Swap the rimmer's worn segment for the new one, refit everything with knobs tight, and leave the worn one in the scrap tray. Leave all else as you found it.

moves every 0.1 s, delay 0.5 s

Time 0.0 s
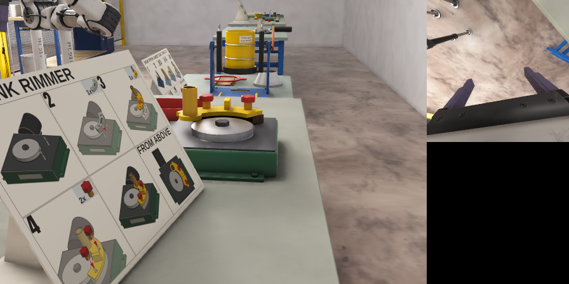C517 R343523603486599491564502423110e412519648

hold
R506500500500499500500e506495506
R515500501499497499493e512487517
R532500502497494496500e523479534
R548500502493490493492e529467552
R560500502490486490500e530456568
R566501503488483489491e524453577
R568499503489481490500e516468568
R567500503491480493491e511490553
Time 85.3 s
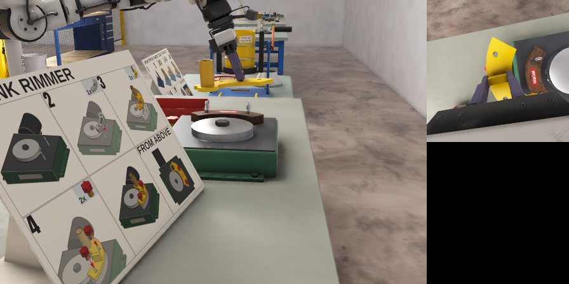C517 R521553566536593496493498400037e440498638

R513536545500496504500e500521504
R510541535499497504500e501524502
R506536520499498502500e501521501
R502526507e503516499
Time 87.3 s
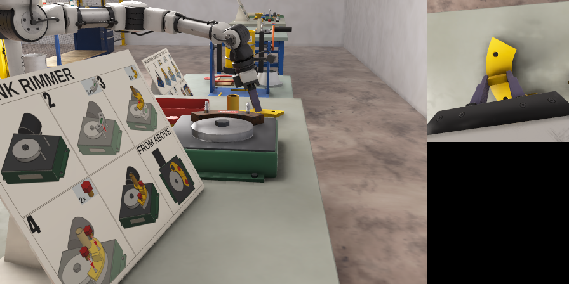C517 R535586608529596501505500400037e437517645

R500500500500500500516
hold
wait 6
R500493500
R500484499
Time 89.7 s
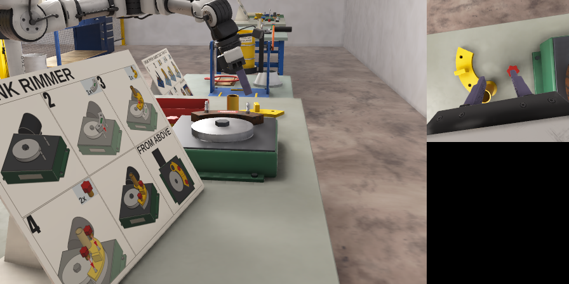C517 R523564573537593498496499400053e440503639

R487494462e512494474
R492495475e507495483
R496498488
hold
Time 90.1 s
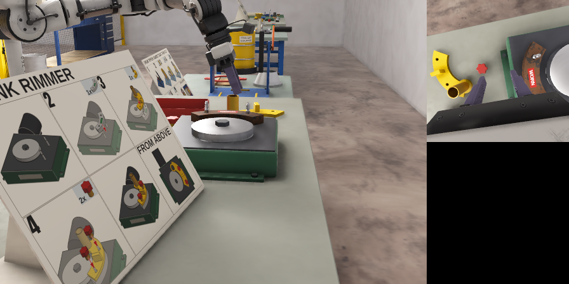C517 R515559550535593494489498401053e447500628

R500500499500501500500
hold
hold
R500508500
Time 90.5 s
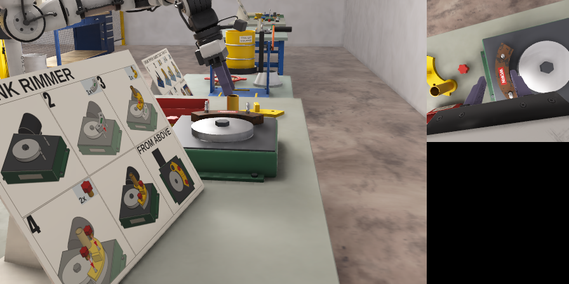C517 R510557536535593495487500401053e451497620

R500516500500500500497
R500525500
R500529500
R500528500
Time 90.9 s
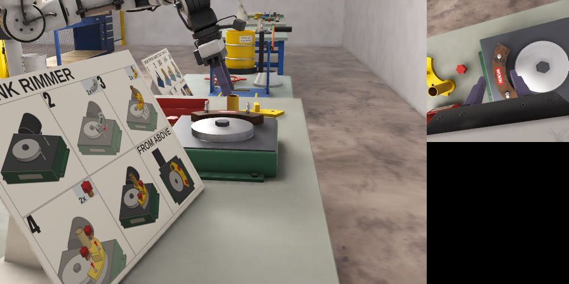C517 R510556535535593495487500401053e451498620

R500523500e502509499
R500515500
R500509500
R500504500
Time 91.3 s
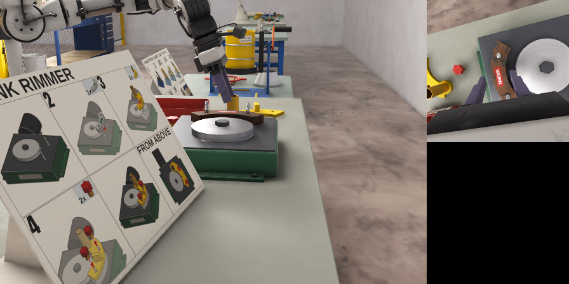C517 R510564535535593495487500401050e452502620

hold
hold
R500500500500500500460
R500500500500500500460
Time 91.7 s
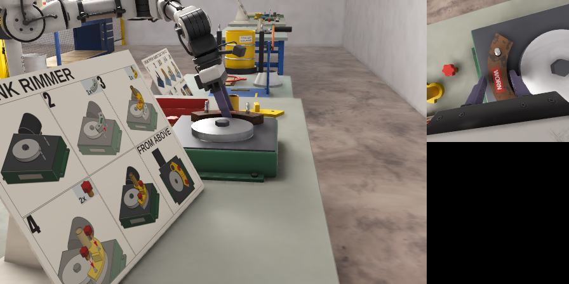C517 R510572535535593495487500401050e452505620

R500500500500500500460
hold
R500500500500500500460
R500500501500499500490
R500500501500499500490
R500500501500500500490
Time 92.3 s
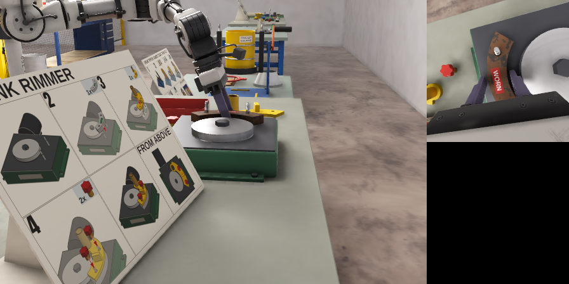C517 R511573535536593495487500401050e452506620

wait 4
R500492501
R500484501
R500473501
R500467501
R500466501500499499500e497481499
R499468503
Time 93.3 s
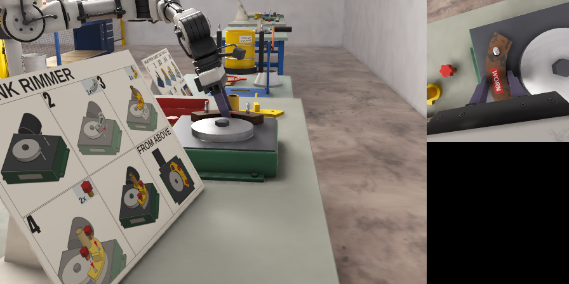C517 R510573535536593495487500401039e452506620

R493472511
R485477523499500499500
R476487536
R470496546498500500500e469498549
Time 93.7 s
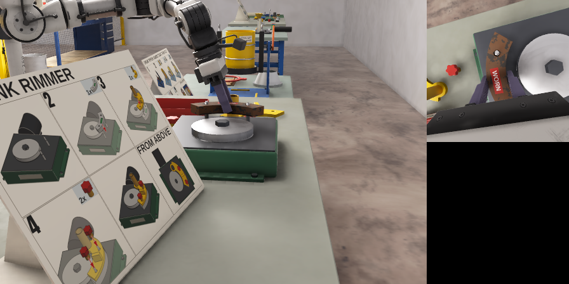C517 R510565535535594495486500401040e452501620

R466505552499500501500e463500552
R465507553e460501548
R464508553501500502500e458502544
R465509553503499502500e456499540
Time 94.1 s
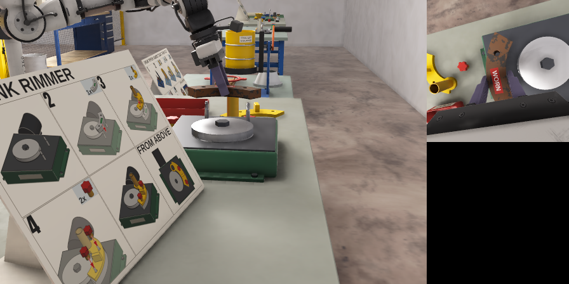C517 R507556541536593495487500401039e446497629

R466510553503499501500e453500537
R466511553503499500500e449502535
R465512553501499499500e442506534
R466512552499500499500e435511533
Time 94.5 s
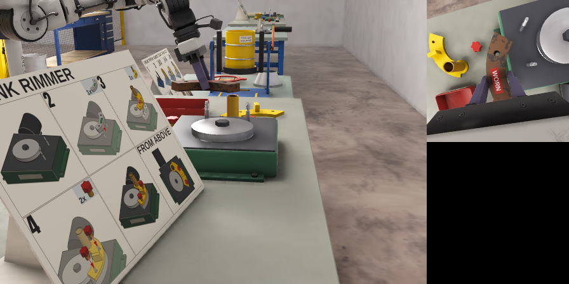C517 R493559562535594494487499401039e431497649

R468512549497501498500e429512529
R470511544496500498500e430513522
R476508534497500499500e445511513
R484504523498500499500e463508506
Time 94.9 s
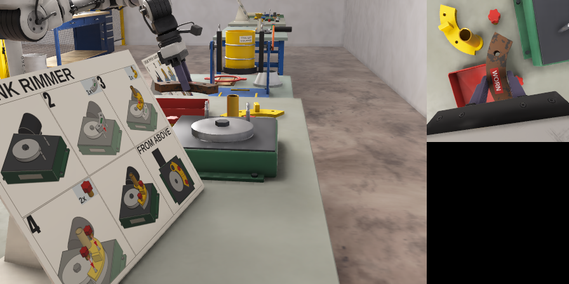C517 R480564584534594499488503401039e410499663

R492501511e481502502
R497498504e493499500
Re499498499
R500496500
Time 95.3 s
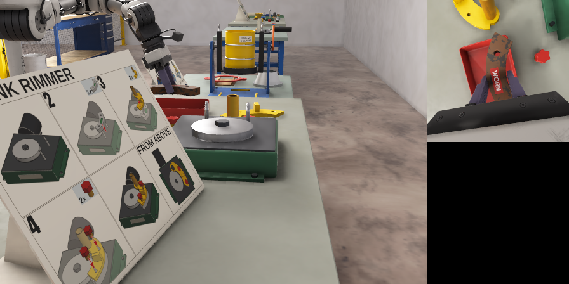C517 R467570605536593495487500401039e384504673

hold
hold
hold
R502507501499499500500
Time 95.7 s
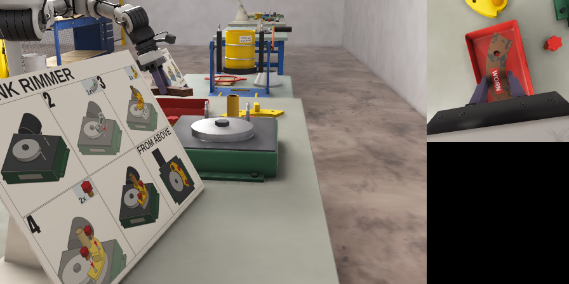C517 R465571608537593494487499401039e379505674

R503518502499498500500
R503528501
R501530500500499500500
R499526500
R498517500
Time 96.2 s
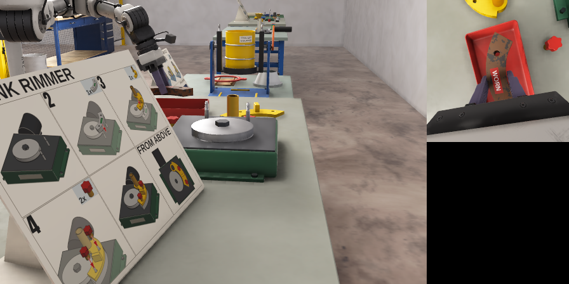C517 R465571608537593494487499401039e379506674

R498507500
hold
hold
R500497500
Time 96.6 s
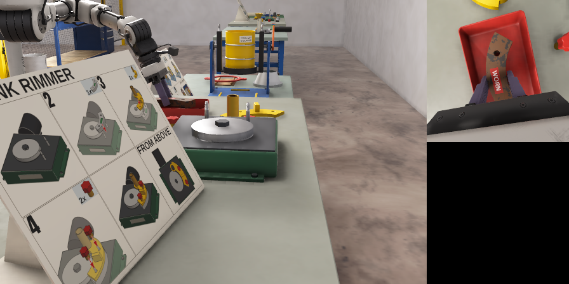C517 R466584609536593495490499401039e382513674

hold
hold
hold
R500500500500500500512
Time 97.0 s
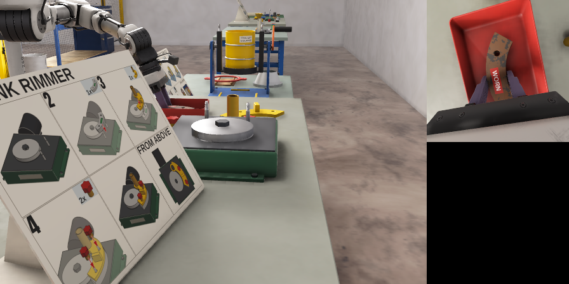C517 R466587609536593496490499401040e382514674

hold
hold
R500500500500500500500
hold
hold
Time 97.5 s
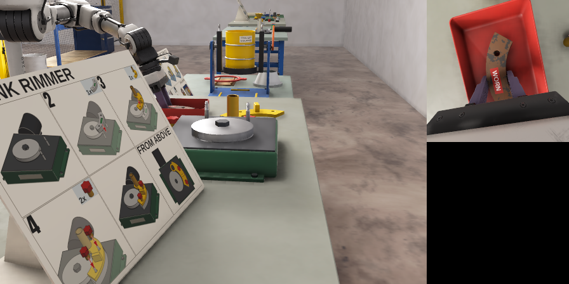C517 R466587609536593495490499401040e382514674

R499492500499500500500
R499483499
R499473494499497500500
R498468485499495502500
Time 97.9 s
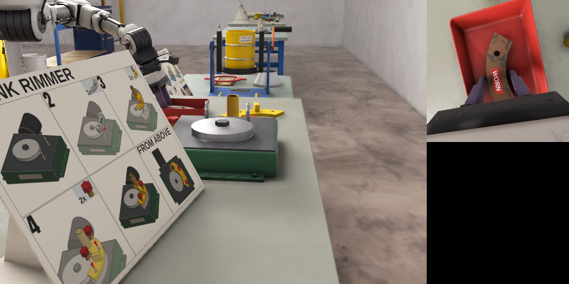C517 R466587609537593496490500401052e382514674

R495471468498490504500
R491479452497486507500
R488487442496482509500e563489481
R486491440495480511500e566489475
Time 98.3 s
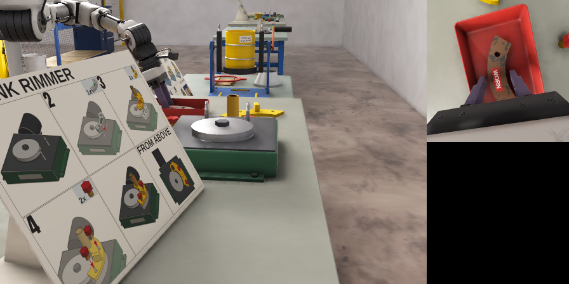C517 R466581608537593495491498400052e382511674

R483494440494477512500
R481496440494476512503
R478498440495475510500e558501463
R476499441495474509500e553499459
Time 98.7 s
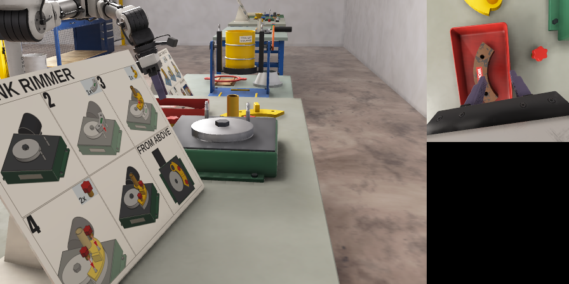C517 R463571591529596498510494401052e399506669

R473499443495473507500e547498457
R471500445496472506500e544498453
R469501446497472504500e542499448
R467501447497473503500e538497444
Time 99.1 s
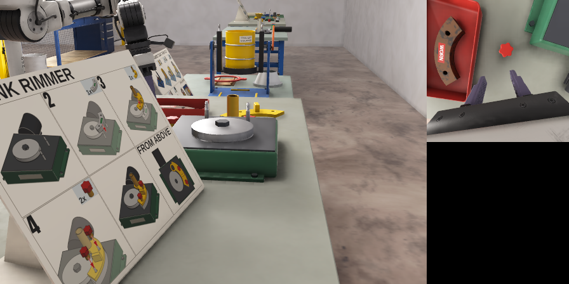C517 R455570566515599497542491410052e425505655

R464502449498474503500e534497440
R461502451498475503500e529497436
R459503453499476503500e524498431
R458503455500478504503e519500432
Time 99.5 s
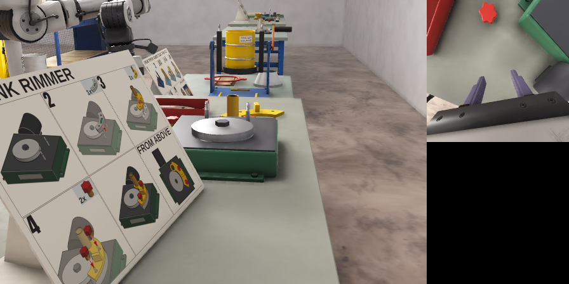C517 R443570543509600496574491433055e443503635

R458503459501481505500e513502434
R460503463502484505500e508502439
R468503471502488503500
R478502481501493502500
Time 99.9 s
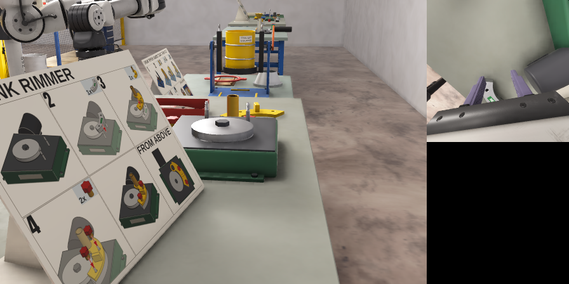C517 R428571523507600497593493463055e455502609

R489501491500497501500
R496500497499499501500
hold
hold
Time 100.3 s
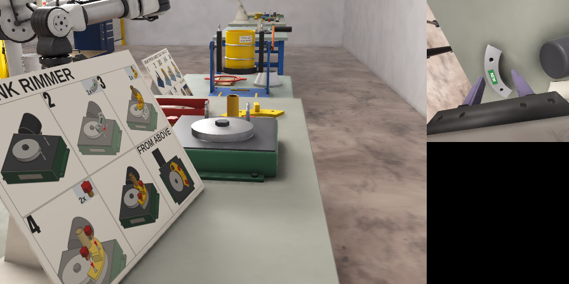C517 R412572508501600500599499485058e459502584

R501507500500500500497
R502515500500500500495
R503524500
R502529500500501500500
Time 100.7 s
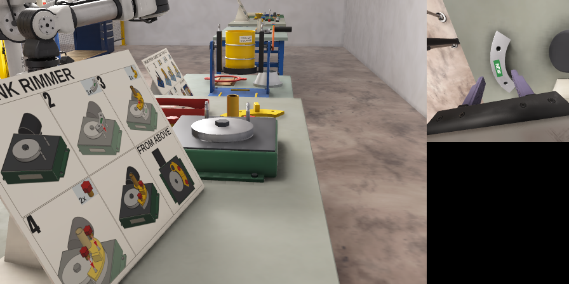C517 R409572506500600500599500488058e459503580

R501529500e502513498
R500523500e501510497
R500515500e501505499
R500509500
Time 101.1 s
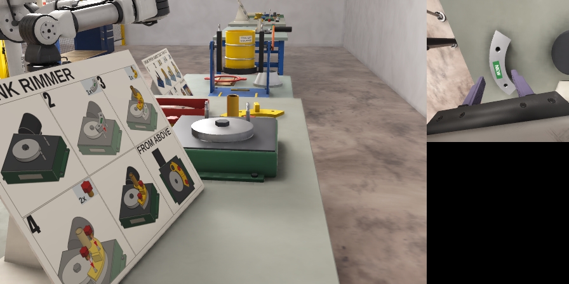C517 R409577506500600500599500488058e459506580

R501504500
hold
hold
R499500500500500500460
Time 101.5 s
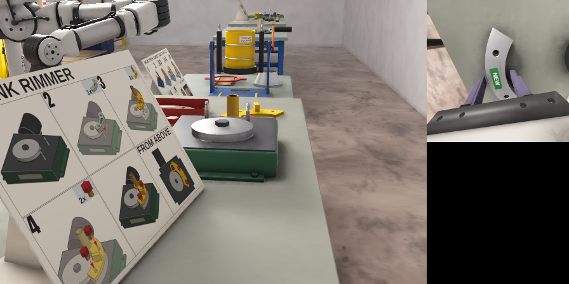C517 R410588506500600500599500488053e460511579

R499500500500500500460
R500500500500500500460
hold
hold
R500500500500500500460
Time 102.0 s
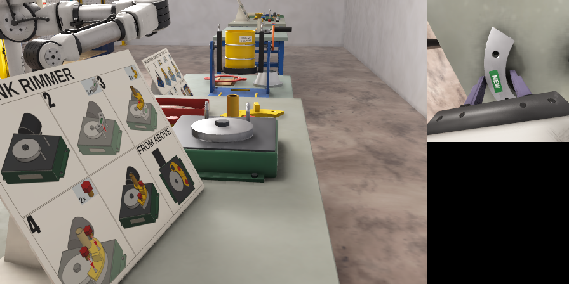C517 R410588506500600500599500488053e460511578

R500500500500500500490
R500500500500500500490
R500500500500500500490
hold
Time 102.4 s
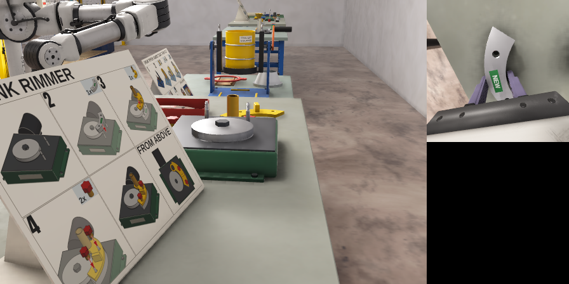C517 R410588506500600500599500488039e460511578

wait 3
R500492500
R502482501500501500500
R509467506499505499500
R517454513497510498500
R528453520496515497500
R536459526496519496500e491480556
R543467528496521494500e488486561
R546470529495522491500e483489561
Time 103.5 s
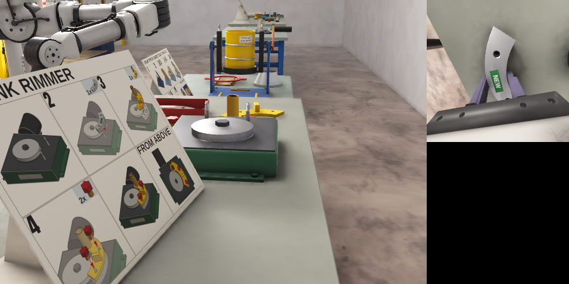C517 R410584506500600500599500486039e460509581

R549473528495523487500e480492557
R551475526496525484500e478494553
R554477523498525482500e478496545
R556478522501525483500e479496537
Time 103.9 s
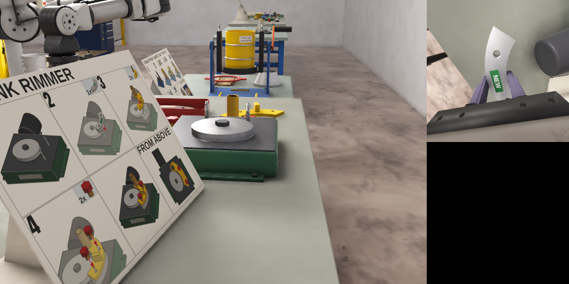C517 R422568515503600495593495464039e457501603

R557480520505525487500e484497526
R557482517509525492500e491496514
R557485514511525497500e497495504
R557487511511525501500e503496493
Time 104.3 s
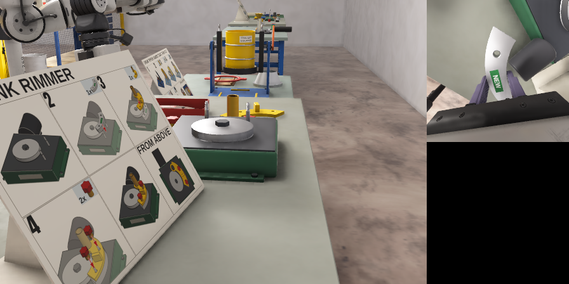C517 R443558526518597485573477436039e449499625

R557489508511524506500e510499483
R557491505510523509500e515502475
R557494502508522510500e518503467
R555498499507520510500e519506461
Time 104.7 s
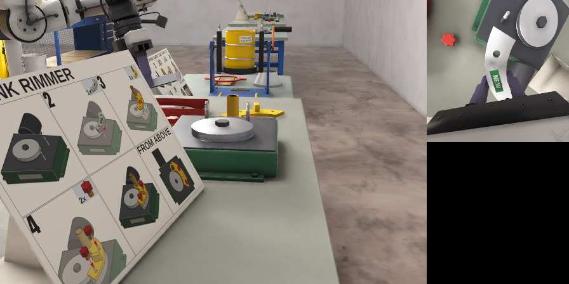C517 R466551533526595486542475413039e445498632

R550506497505517508500e517509462
R541513496503513506500e514512466
R525517498501508503500e509510479
R510515498500504501500e504510492
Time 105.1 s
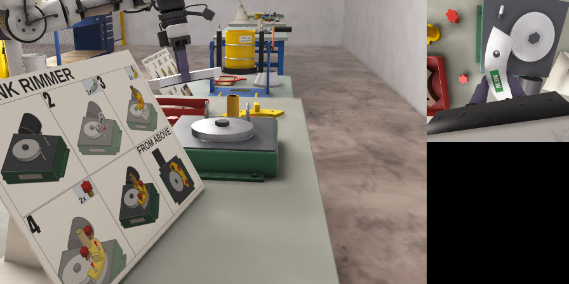C517 R489549536512599494511492401039e450499622

R501508499e501505499
Re500501500
hold
hold
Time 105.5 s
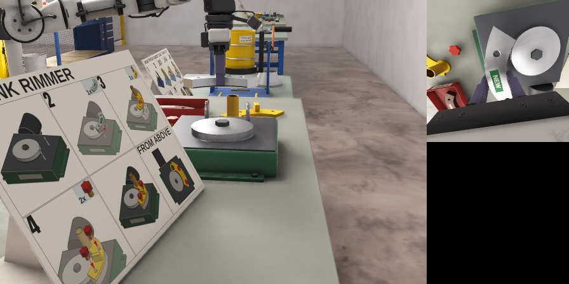C517 R508553536499600499490499401039e456504609

hold
hold
hold
hold
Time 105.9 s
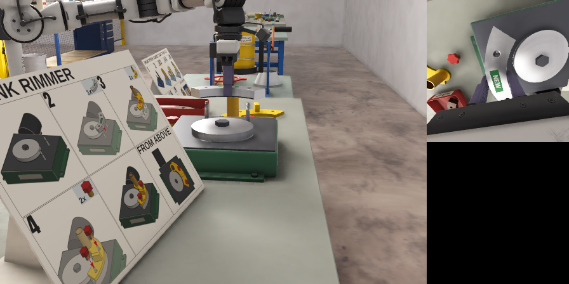C517 R509557535499600499488499401039e456505608

R499496500
R499496500499501500500
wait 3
R498498499
R498500499500501500500
R498501500
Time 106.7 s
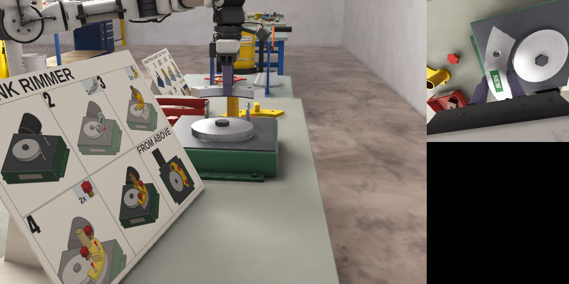C517 R509557535499600498487498401039e456505609

R499502500
R499502500
R499502500
R500502500
R500502500
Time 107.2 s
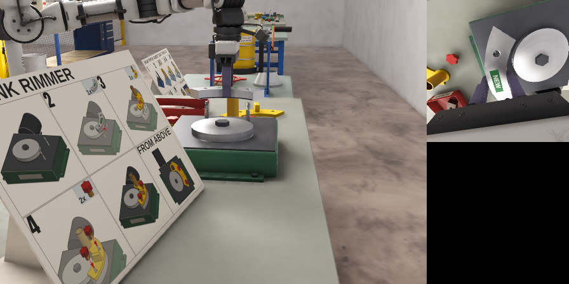C517 R509558535499600499486498401039e456506609

R499502500
R499502500
R499502500e499500502
R499502500
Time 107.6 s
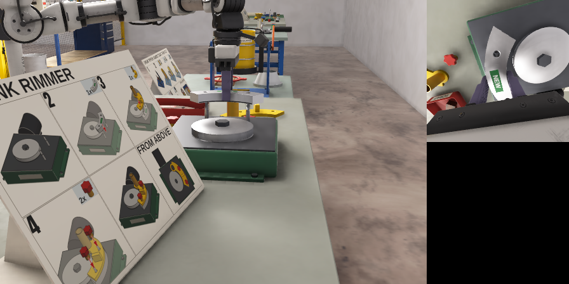C517 R509561535499600499486498401039e456508609

R499502500
R500502500
R500502500
R499502500
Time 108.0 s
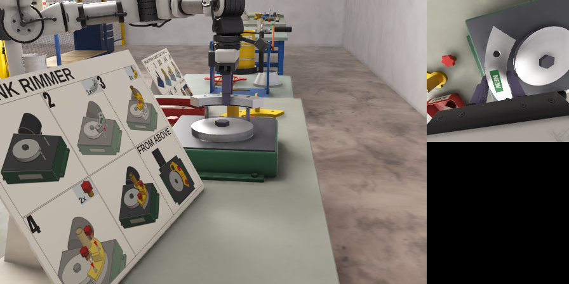C517 R509563535499600498486498401039e456509609

R499502500
R499504500
R499506500
R499504500
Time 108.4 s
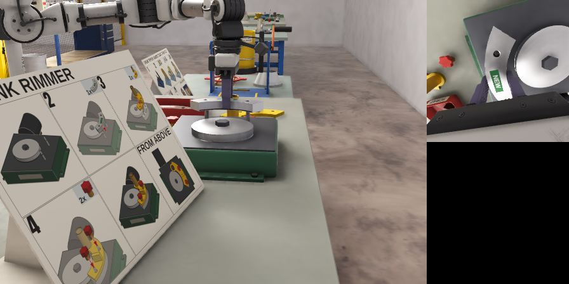C517 R509566535499600499486498401039e456510609

R498501500
R498502500e501500499
R498503499
R498503500
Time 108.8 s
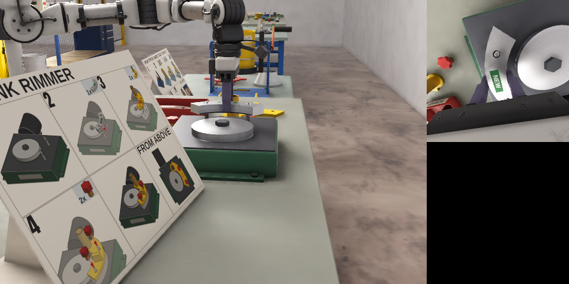C517 R509569535499600499486499401039e457511609

R498502500
R498503500
R498503500
R498501500
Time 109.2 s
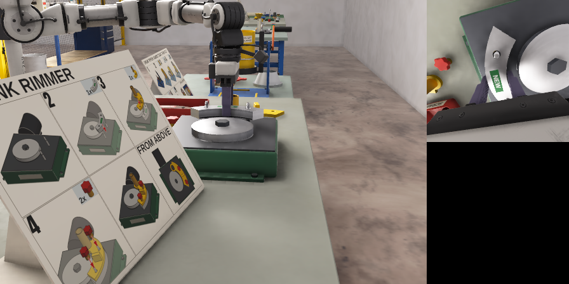C517 R509571535499600499486499401039e457512609

hold
hold
R500496500
hold
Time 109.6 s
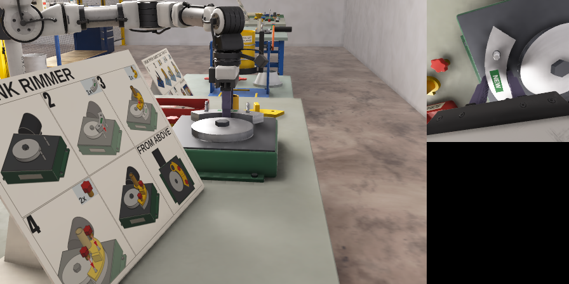C517 R509573535499600499486499401039e457513609

hold
hold
R499499500500500499515
hold
hold
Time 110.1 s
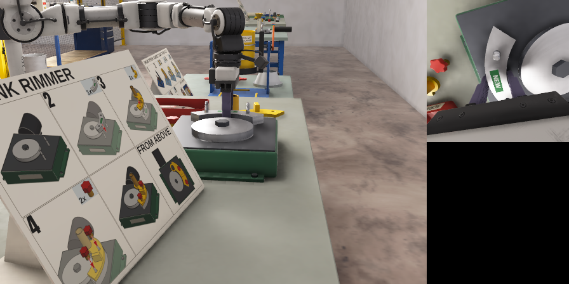C517 R509573535499600499486499401039e457514609

hold
hold
hold
hold
R500501500
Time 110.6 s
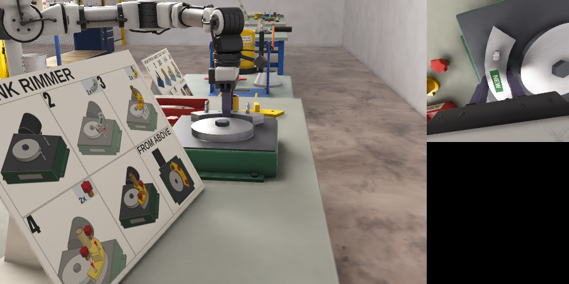C517 R509573535500600499486499401039e457513609

hold
hold
hold
hold
